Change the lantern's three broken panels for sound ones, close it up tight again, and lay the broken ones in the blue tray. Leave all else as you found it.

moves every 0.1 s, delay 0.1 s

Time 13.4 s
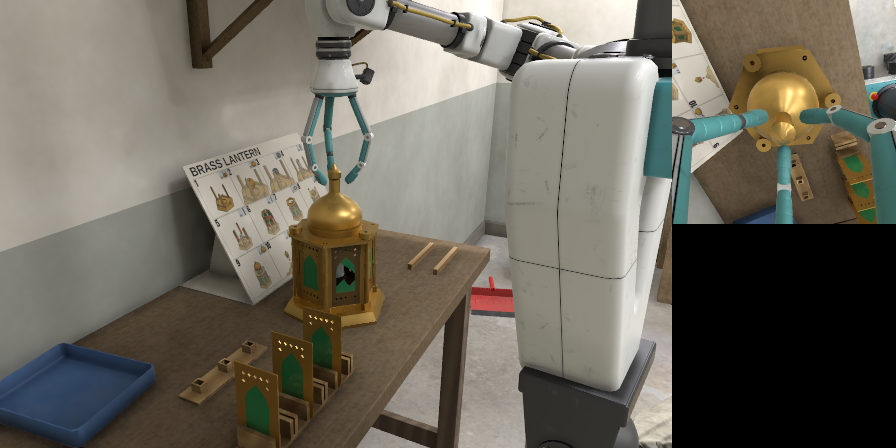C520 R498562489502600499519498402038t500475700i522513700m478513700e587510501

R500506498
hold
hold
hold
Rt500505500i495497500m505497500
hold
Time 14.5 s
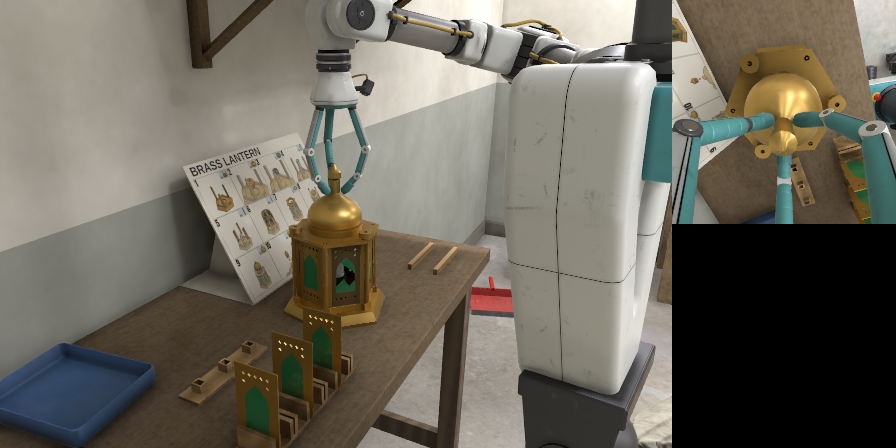C520 R498566489502600499519499402021t500483700i514508700m485509700e588511501

Rt500501500i495497500
Rt500505498i494497498m506497498
Rt500514494i483490492m517490492
Rt500524490i473484486m527484486
Rt500525490i470482484m530482484
hold
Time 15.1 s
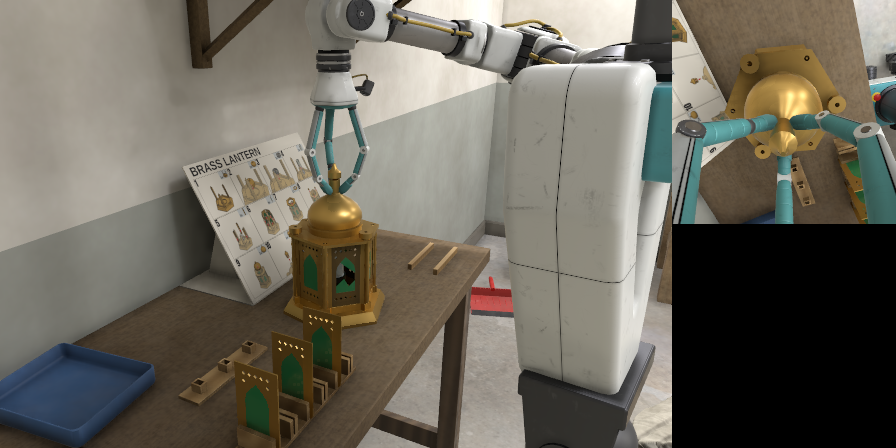C520 R498566489502600499519499402013t500486699i510507699m489507699e588511501

hold
R500490498
R500482498
R501475499
R504473500
R508473503
R514475505
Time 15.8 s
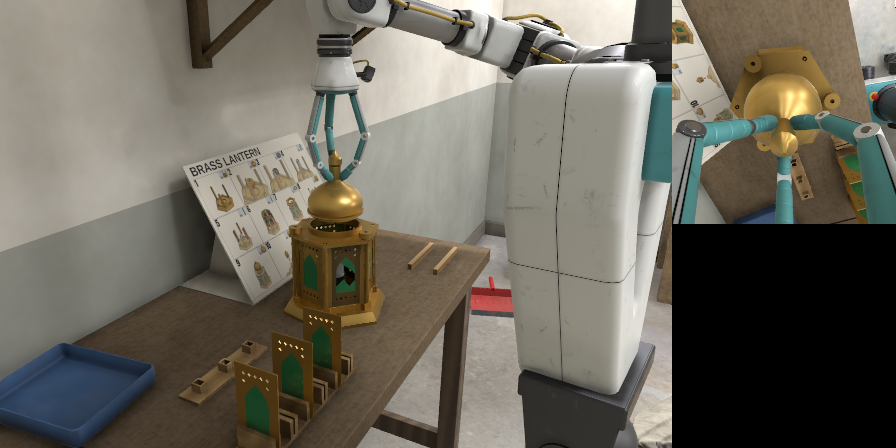C520 R499559489502600499519499402013t500486699i511507699m489507699e588509501

R527480511
R540485516
R553492522
R560497525
R562505526
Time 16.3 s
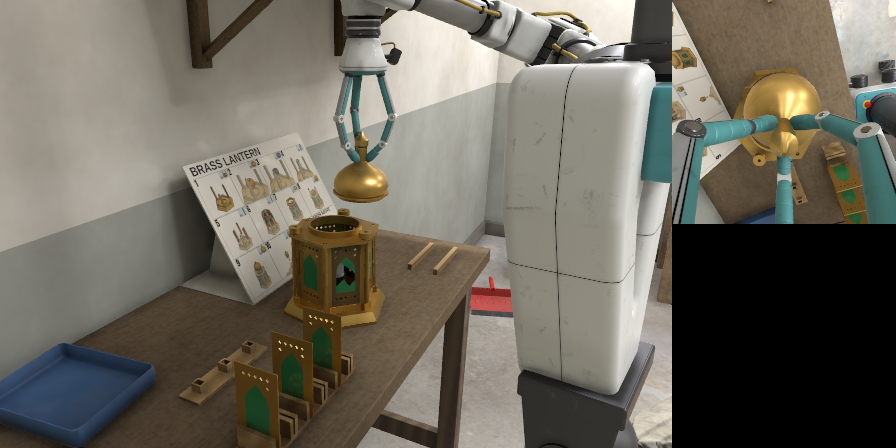C520 R513553496501600499519499402013t500487699i511507699m489507699e599508500

R561513525
R553526522
R544538517
R530552511
R519562506
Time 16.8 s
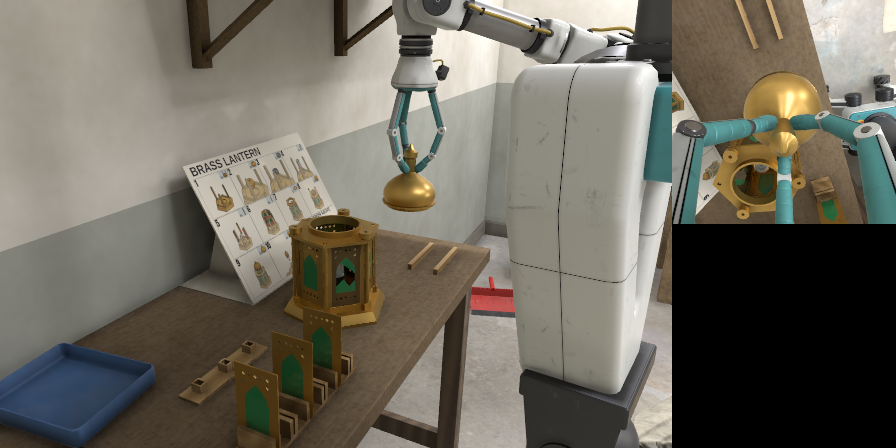C520 R536563506501600499519498402013t500487699i511507699m489507699e623515494

R509568502
R504569500
R501566499t500523491i471481484
R501560499
R501548498
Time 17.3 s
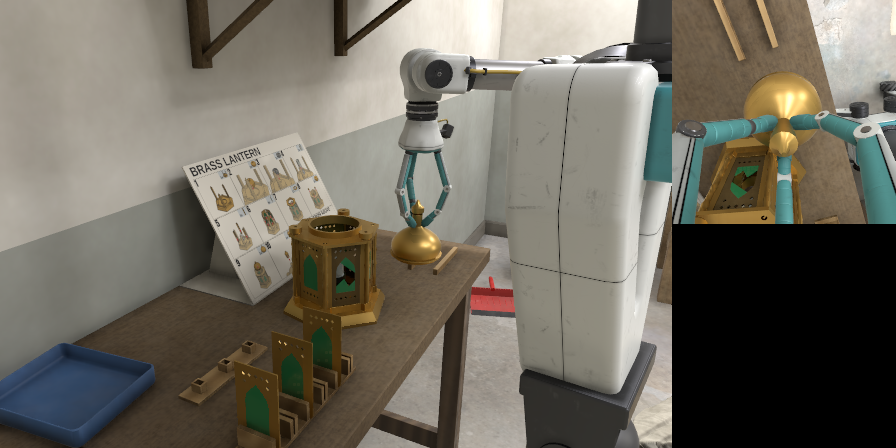C520 R539592508502600498519498402013t500486699i511506699m489507699e630520490

R500536498
R500525498e501502500
R500518499e501499500
hold
R500503499
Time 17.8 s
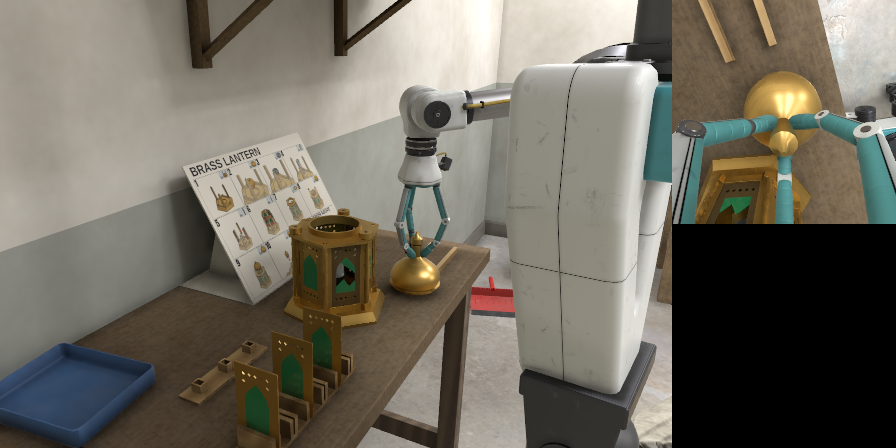C520 R540607508502600499519498402013t500486699i511506699m489507699e630522490

hold
hold
hold
R500498498t500512496i484491493m515490493
Rt500501500i500500501m500500501
Rt500499500i501500500m499500500
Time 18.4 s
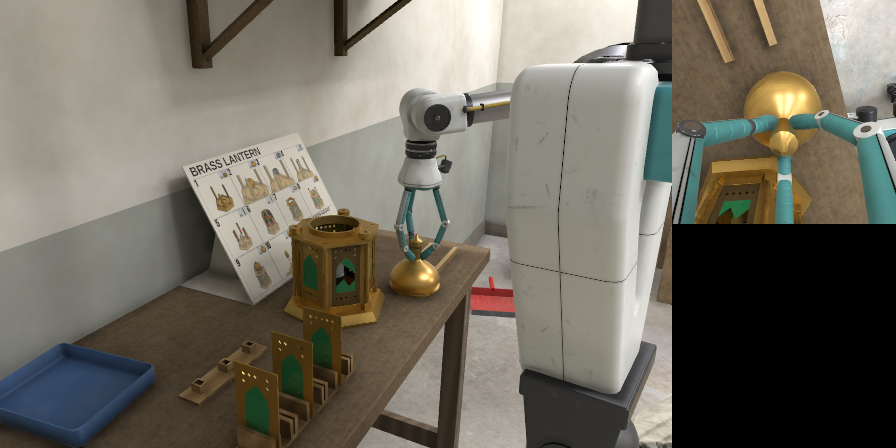C520 R539607508502600499519499402014t500486699i511506699m489507699e630522490

Rt500498500i501500500m499501500
Rt500498499i501500499m499501499
Rt500498499i502501499m498501499
Rt500494500i507504499m494503499
Rt500495501i506504500m494502500
hold
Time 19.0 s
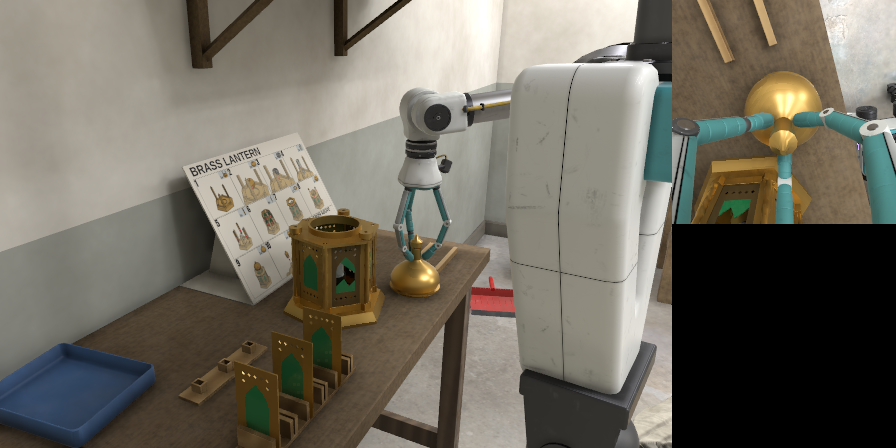C520 R539607508502600499519499402027t500480699i517509699m484510699e630522490

hold
R500494499
R500485499
R500470498
R500456498
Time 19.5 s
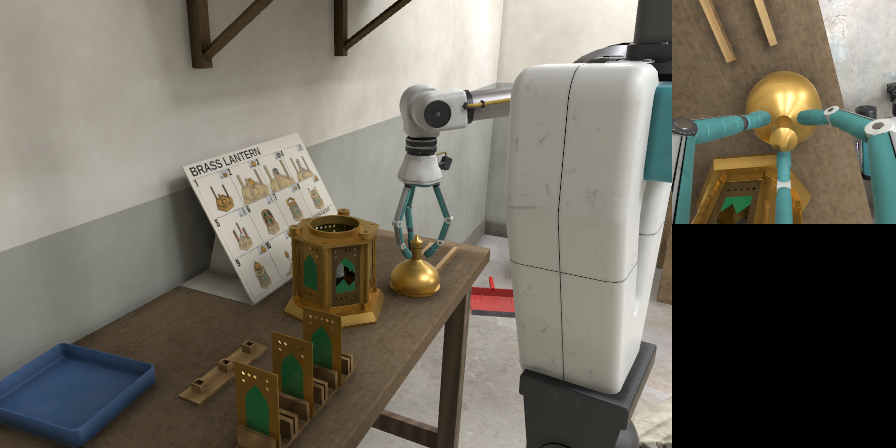C520 R539605508502600499519499402031t500478699i520511699m481511699e630522490

R499449498500505500500
R497451498500512500500
R493460498500525500500
R489472498500539500500
R486481498500552499500
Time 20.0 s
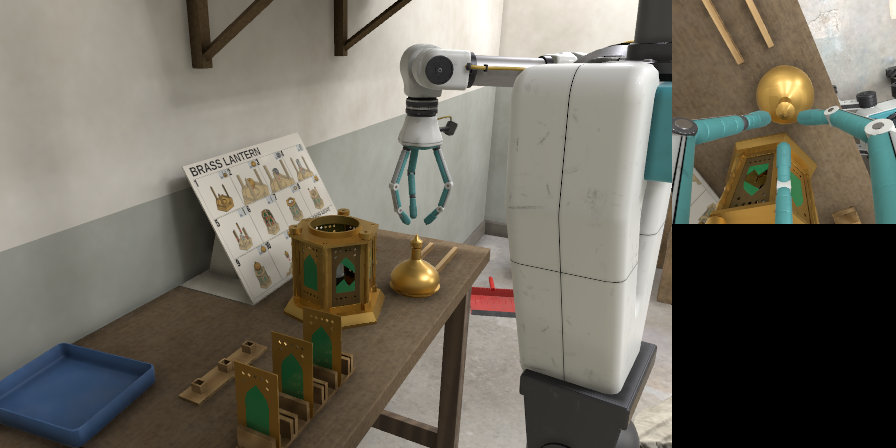C520 R538586508501600499501499400031t500478699i520511699m481511699e630519490

R484486499499560500500
R483488499499565500500e483496508
R483488499500566500500
R483488498500567500500
R483488498500567500500
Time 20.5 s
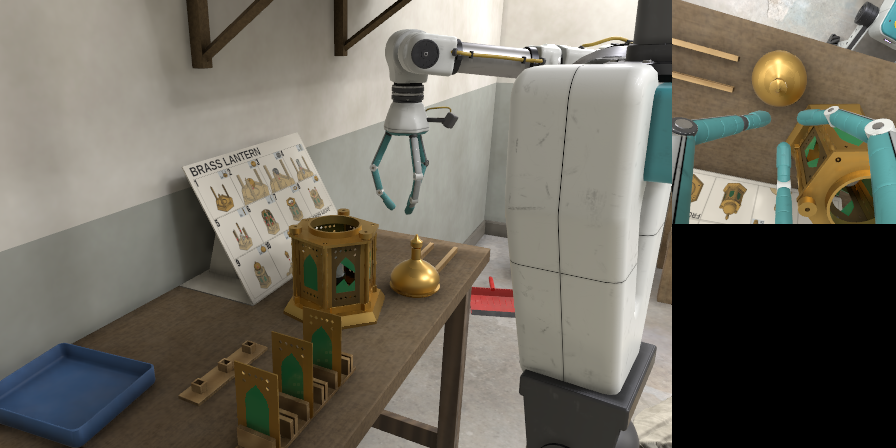C520 R532581509500600498423499436031t500478699i520511699m481511699e623518494

R483489498500567500500
R482491498500567500500
R481493498500567500500e482496506
R481494498500567500500e484495505
R480495498500567500500e483495505
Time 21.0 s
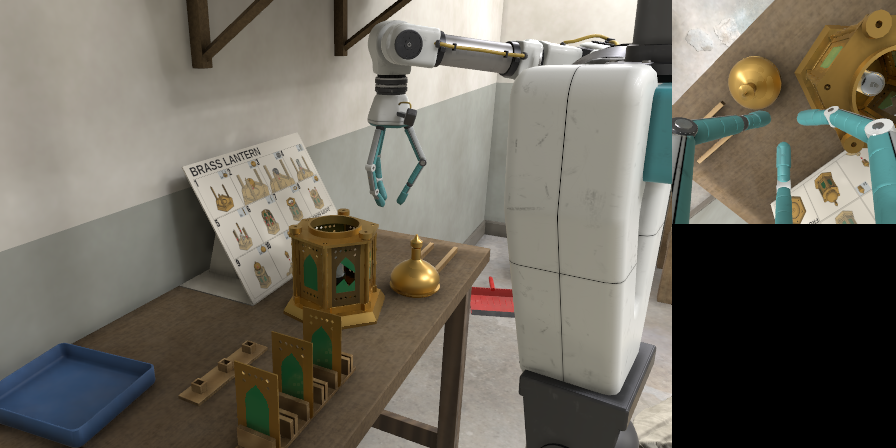C520 R526577508499600499404499528031t500478699i520511699m481511699e616517496

R480496498500567500500e482498505
R480497498500566500500e484498504
R480497499501566500500e484497504
R480496499501567500500
R480497498501567500500
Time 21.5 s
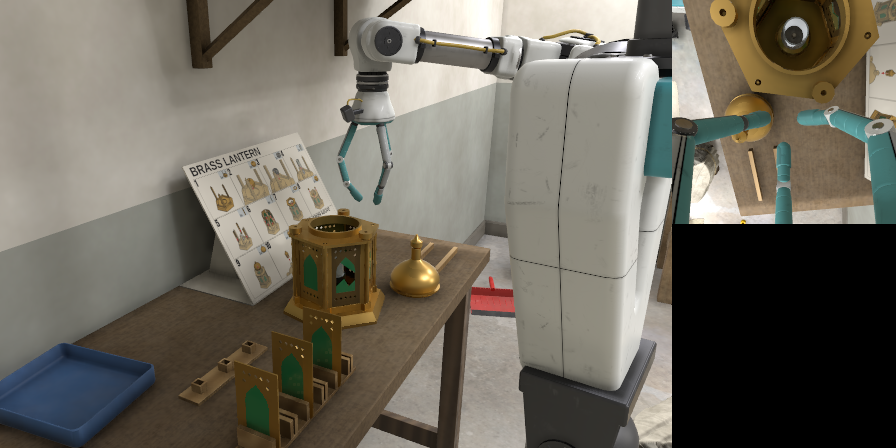C520 R517576507499600500469499595031t500478699i520511699m481511699e607515499

R479496498500567501500
R480496498500567501500
R481496498500565500500e485496502
R482497498500562500500
R484497498501553500500
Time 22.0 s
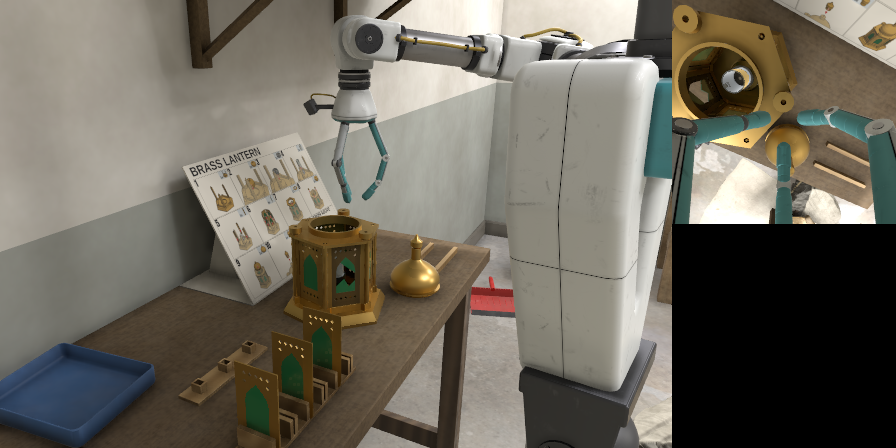C520 R508575506500600501561499579031t500478699i520511699m481511699e599514500

R488498498501541500500
R492498498501527500500
R496498499
hold
hold
